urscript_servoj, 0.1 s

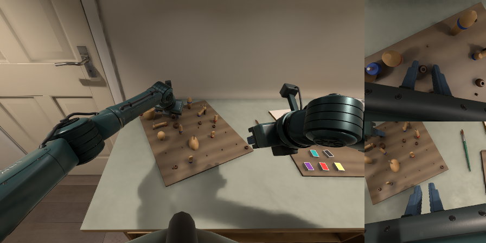R joints 63 63 -60 141 55 -87 62, 412 -200 177, 57 10 -82, 17 -98 0, 15. L joints 71 2 -73 38 55 -56 21, 702 38 30, 48 -15 -86, -29 -96 0, 28. Torso joints 368. Base. Head 0 41. Camera 113 0 504, 75 0 -66, 0 -100 0
servoj([1.1045, 1.0940, -1.0493, 2.4534, 0.9647, -1.5113, 1.0750]) # right
rq_move(220) # right
servoj([1.2343, 0.0338, -1.2682, 0.6574, 0.9642, -0.9746, 0.3581]) # left
rq_move(190) # left
set_torso([0.368])
set_base([0.000, 0.000, 0.0000])
set_head([-0.0017, 0.7197])

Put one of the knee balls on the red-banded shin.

servoj([1.2341, 0.0343, -1.2678, 0.6548, 0.9650, -0.9731, 0.3552]) # left
